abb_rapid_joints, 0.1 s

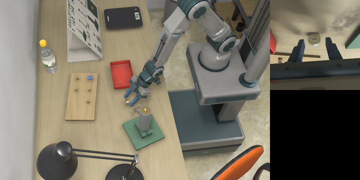R joints -22 32 -3 132 -4 -19 4, 524 169 32, 54 20 -82, -35 94 0, 46. Torso joints 456. Camera 625 968 1341, -9 -54 -83, -99 13 2
MoveAbsJ [-22.2,31.6,-2.6,132.1,-4.1,-18.7,4.0], vmax, fine, tool0;
g_MoveTo 46.1;
Set_torso [455.7];

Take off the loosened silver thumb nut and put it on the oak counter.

MoveAbsJ [-23.3,32.9,-3.6,134.6,-3.0,-27.0,3.3], vmax, fine, tool0;
